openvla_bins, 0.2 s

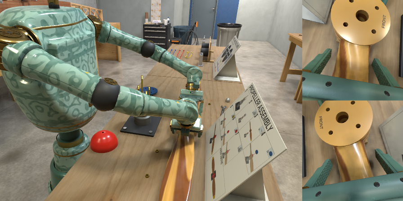R 152 138 922, 14 49 86, 97 11 -22, 100. L 190 69 1069, -14 98 -14, -97 -11 22, 94. Base. Camera 1433, 0 -90 -44

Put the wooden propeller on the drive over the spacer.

128 128 128 128 128 128 150 128 128 128 128 128 128 150 128 128 128
